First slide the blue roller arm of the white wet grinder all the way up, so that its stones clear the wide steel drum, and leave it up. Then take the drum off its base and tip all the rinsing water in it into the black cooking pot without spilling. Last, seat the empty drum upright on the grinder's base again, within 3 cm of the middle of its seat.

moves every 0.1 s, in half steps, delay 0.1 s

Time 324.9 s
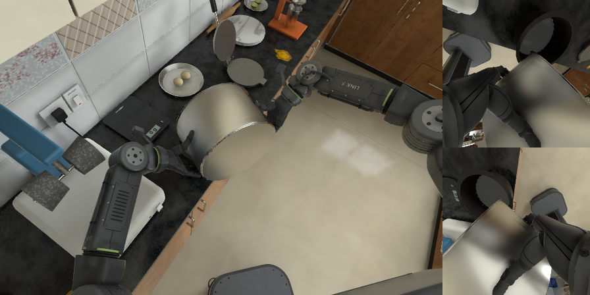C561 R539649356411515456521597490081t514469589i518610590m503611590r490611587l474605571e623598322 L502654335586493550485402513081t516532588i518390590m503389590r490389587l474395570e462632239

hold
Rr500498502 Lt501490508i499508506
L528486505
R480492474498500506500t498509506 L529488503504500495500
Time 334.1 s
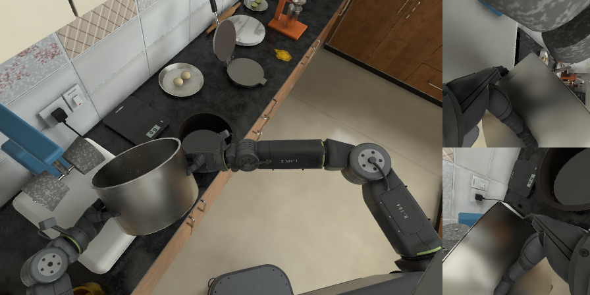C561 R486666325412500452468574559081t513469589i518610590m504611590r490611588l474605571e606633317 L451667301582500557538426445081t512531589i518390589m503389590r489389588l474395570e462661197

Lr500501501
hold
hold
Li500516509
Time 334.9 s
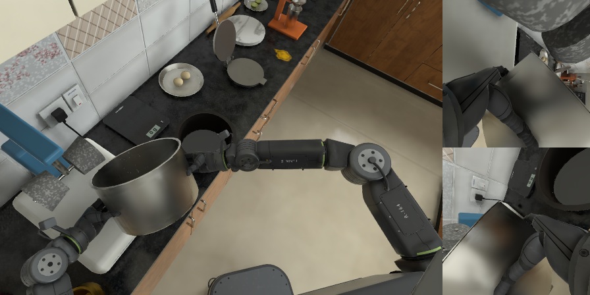C561 R486666325412500452468574559081t513469589i518610590m504611590r489611588l474605571e606633317 L451667301582500557539426445081t512531589i518390589m503389590r489389588l474395570e462661197

hold
hold
Lr500502501
Rr500497502 Li501516509
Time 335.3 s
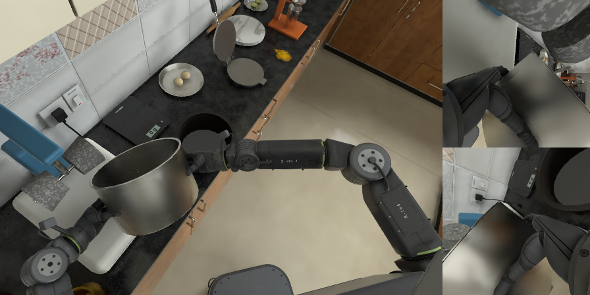C561 R486666325412500452467574559081t513469589i518610590m503611590r489611588l474605571e606633317 L451667301582500557539426445081t512531589i518390590m503389590r490389588l474395570e462661197

hold
hold
hold
hold
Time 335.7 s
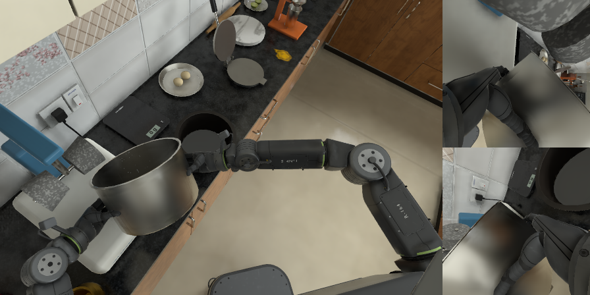C561 R486666325412500452467574559081t513469589i518610590m503611590r489611588l474605571e606633317 L451667301582500557539426445081t512531589i518390590m504389590r490389588l474395570e462661197

Ri500495504
Lt505489507r500501501
Rt505514509
hold
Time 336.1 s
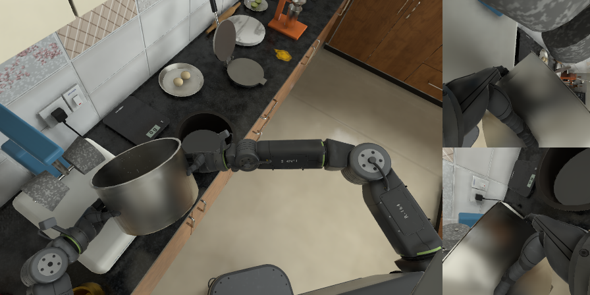C561 R486666325412500452467574559081t513469589i518610590m503611590r489611588l474605571e606633317 L451667301582500557539426445081t512531589i518390590m504389590r490389588l474395570e462661197

Lm501529509
hold
Li500517509
Ri500495503
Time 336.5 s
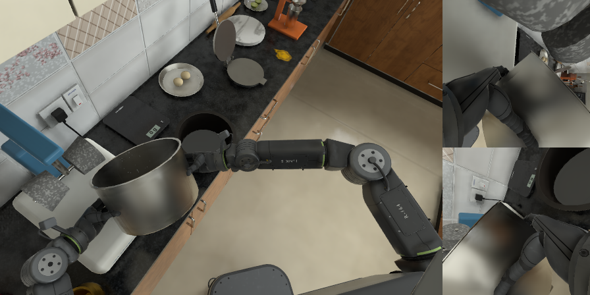C561 R486666325412500452468574559081t512469588i518610590m503611590r489611588l474605571e606633317 L451667301582501557539426445081t512531588i518390590m503389590r490389588l474395570e462661197

hold
hold
Rr501498502
hold
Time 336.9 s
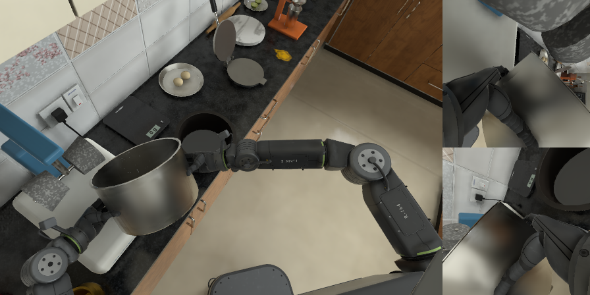C561 R486666325412500452468574559081t512469588i517610590m503611590r489611588l474605571e606633317 L451667301582501557539426445081t512531588i518390590m503389590r490389588l474395570e462661197

hold
Rr500497502
hold
Ri501495503
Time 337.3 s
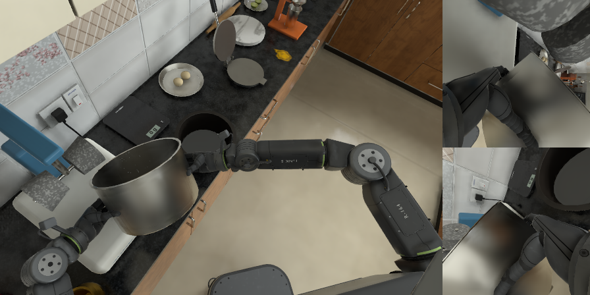C561 R486666325412500452468574559081t512469588i518610590m503611590r490611588l474605571e606633317 L451667301582501557539426445081t512531588i518390590m503389590r490389588l474395570e462661197

Lt505489508
Rt505514510
hold
hold
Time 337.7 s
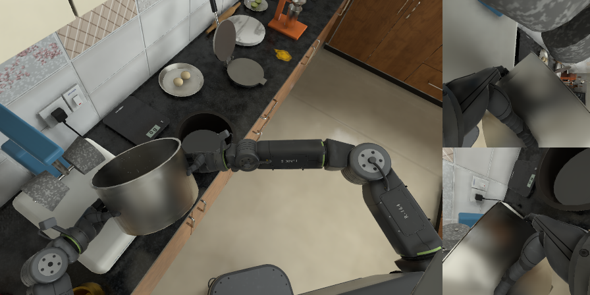C561 R486666325412500452468574559081t512469589i518610590m503611590r490611588l474605571e606633317 L451667301582501557539426445081t512531589i518390590m503389590r490389588l474395570e462661197

Rm501471508
hold
hold
hold
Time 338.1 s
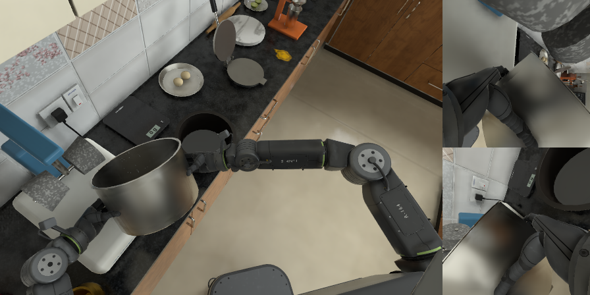C561 R486666325412500452467574559081t512469589i518610590m503611590r490611588l474605571e606633317 L451667301582500557539426445081t512531589i518390590m503389590r490389588l474395570e462661197

Ri500496504 Li501516509r500502500
hold
Rt506515510
R483490473500496504500 L530486510505506498500r500501501
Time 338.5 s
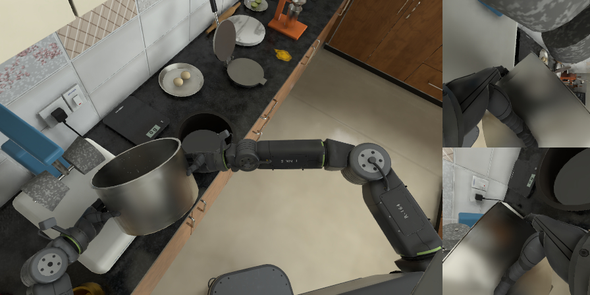C561 R486666325412500452467574559081t512469589i518610590m504611590r490611588l474605571e606633317 L451667301582500557539426445081t512531589i518390590m503389590r489390587l474395570e462661197

R482490475502496505500i500495503 L530486510509506499500
R480492474506498507500m501472509 L530488512513506501500
R480494476509498510500 L530490512516506504500
R480496474512498512500e477522493 L530492512519506506500m502529509
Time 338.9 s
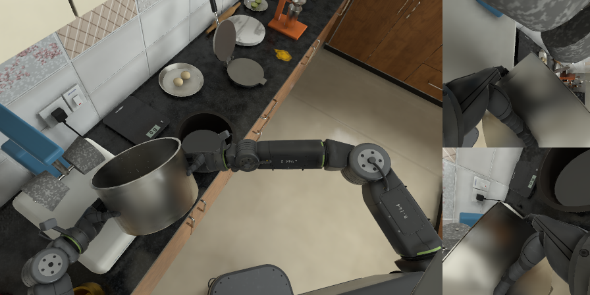C561 R486666325412500452466572561081t513469589i518610590m503611590r490611588l474605571e606633317 L450667301582500557540427444081t512531589i517390590m503389590r489389587l474395570e463661197

R478498476516496513500e475528492 L528494512523506507500
R475500477519498517500e472528490 L525496513526508511500r500500501
R472504478523498518500i500495503e469522487 L522498516530508512500m503529509
R472506480525498519500t505515509 L521500517529508514500
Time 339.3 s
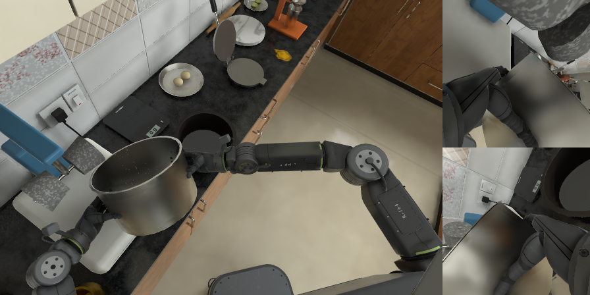C561 R486667326412499452462564567081t513469589i518610590m503611590r489611588l474605571e606635317 L450668302582500557544436437081t512531589i517390589m503389590r489389587l474395570e464664196

R470508479526498520500i500496502r500497501e461526484 L519502517531508513500
R469510481527498518500e463540485 L519504517531508513500
R466512482527498518500e463556485 L516506518531508513500i502517510e503524519
R465512481525498517500e466570484 L517506516531508515500e504532528
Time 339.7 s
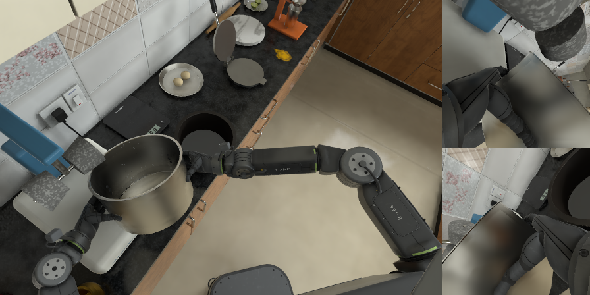C561 R483670327413498452457548576081t512469588i517610590m503611590r489610587l474605571e603638316 L448671303582499557549451428081t511531589i517390589m503389590r489389588l474395570e465669197

R465514479525498519500e467588480 L515508515531510515500
R464514476523498518500m502473509e468598474 L514508512529510514500i503517509
R466516477524500516500t506515511i501496503e468604467 L514510512530510512500
R469516476522500516500r501499502e465584464 L515510511528510512500m504529509r501502501
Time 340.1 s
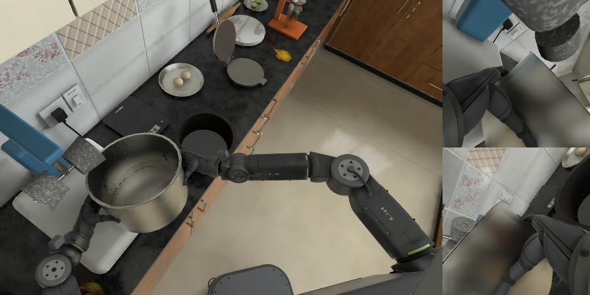C561 R481674328413498451453532582081t512468588i517610590m502610590r489610587l474605571e602650315 L445675304583499556553467422081t511531589i517390590m503389590r489389588l474395570e467675200

R470516474520500515500t506516511i501497503m503473509e456556464 L520512510526510511500
R470512472516498513500e453528467 L520510508521510511500
R470510472515498511500i501497502m502474508r500499501e452514469 L523510507520510510500
R471508471513498510500i501497502 L523506507518510510500m503528509
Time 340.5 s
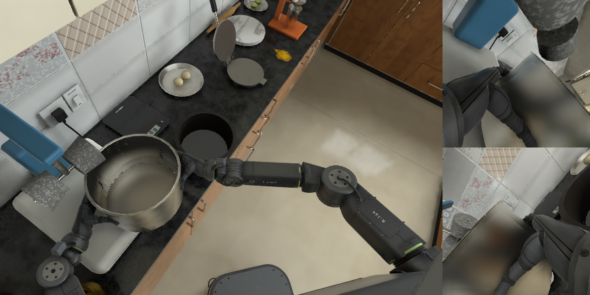C561 R478678328413497451451517586081t512468588i518610590m504610591r490610588l474605571e600661312 L442678305583497556555482418081t511531589i518390590m503389590r490389588l474395570e469681204

R473506471511498509500 L523504507517512507500
R473502471510498508500m501475509r499499500 L526504506515512506500i501516509r499501501
R476500470508498506500i500498502r499500500e460512472 L527504507511510505500
R477498471507498505500 L530500506509510504500
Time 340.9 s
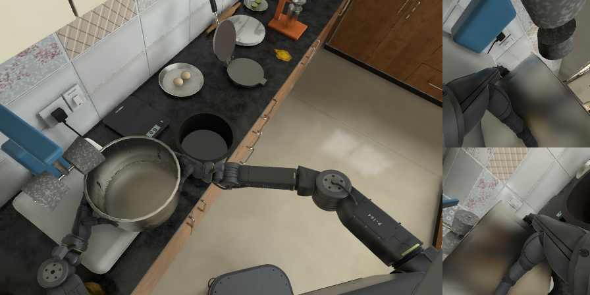C561 R477681328413497451451508587081t511468588i518609590m504610591r490610588l474605571e597663309 L440681305583497556555491417081t511531589i518390590m504389590r490389588l474395570e470684207

R477498471505498504500 L530500506507510503500
R477498471 Li501515509
L530496506504512502500
Rt500517511m501476508r500500499 Li500515508
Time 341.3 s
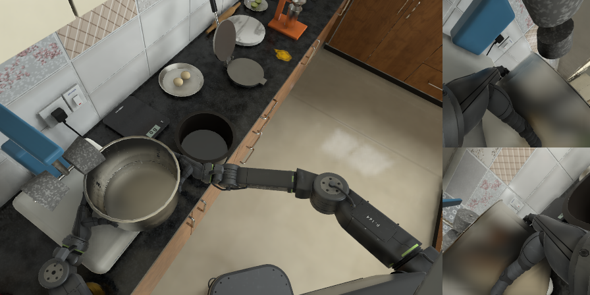C561 R477682328413497451451503587081t518468588i519610590m504610591r489611588l474605571e595664308 L440682305583497556556496417081t517531589i519390590m504389590r490389588l474395570e471686208

Rt499517511i499497501 Lt499488508
Rt498517511 Lm501527509
Rm500477508 Lt498488507
Rt497518511 Li500515508
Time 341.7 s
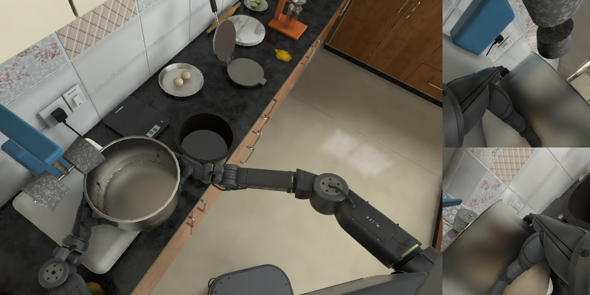C561 R477682328413497451451503587081t518468588i518610590m504610591r489611587l474605571e595664308 L440682305583497556556496417081t517531589i519390590m504389590r490389588l474395570e471686208

Rt496518511 Lt498489507
Ri499498502m500477509 Li500515508
Rm500478509 Lm501526510
Ri499498502 Li499514508
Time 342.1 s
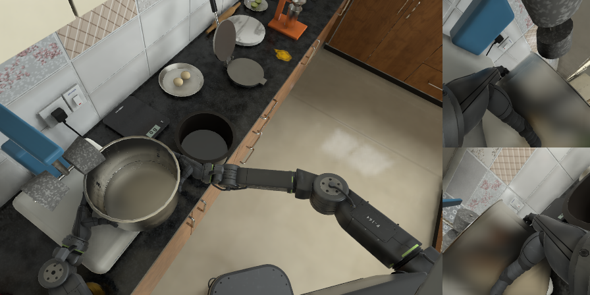C561 R477682328413497451451503587081t517468588i518610590m504610591r489611587l474605571e595664308 L440682305583497556556496417081t516531589i518390590m504389590r489389588l474395570e471686208

Rt496518512m499478509
Lr500501500
Rt495518512 Lt498490507
Rt494519511
